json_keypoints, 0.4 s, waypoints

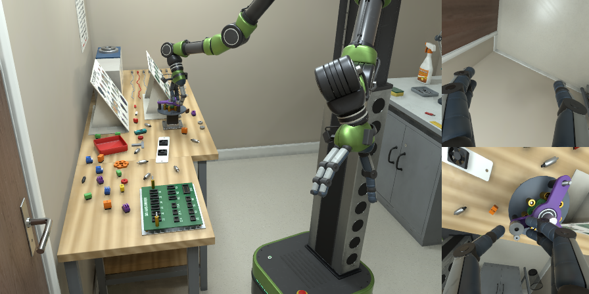R 422 -603 953, 0 -7 -100, 13 -99 7, 34, tips 0 -26 145, 12 25 147, -12 25 147. L 532 685 1184, 33 34 -88, -94 6 -33, 126, tips 0 75 145, 12 -74 147, -12 -74 147. Base. Camera 1101 1258 1654, -40 -81 -43, -90 44 1
{"right": {"points": [421.3, -594.1, 1072.5, 418.2, -575.9, 950.9, 425.0, -629.5, 954.7], "thumb": [0.0, -26.2, 145.2], "index": [11.5, 25.0, 147.1], "middle": [-11.5, 25.1, 146.7]}, "left": {"points": [491.8, 643.8, 1289.7, 463.1, 689.8, 1160.1, 600.6, 680.6, 1208.8], "thumb": [0.0, 75.2, 145.4], "index": [11.5, -74.1, 146.5], "middle": [-11.5, -74.1, 146.5]}, "base": [0.0, 0.0, 0.000]}

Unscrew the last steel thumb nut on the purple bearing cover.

{"right": {"points": [426.9, -595.7, 1071.2, 434.5, -578.6, 949.6, 410.5, -627.2, 953.4], "thumb": [0.0, -25.7, 145.2], "index": [11.5, 25.1, 147.0], "middle": [-11.5, 24.6, 146.6]}, "left": {"points": [491.7, 644.1, 1289.9, 463.1, 689.8, 1160.2, 600.5, 680.7, 1208.9]}, "base": [0.0, -0.1, 0.000]}
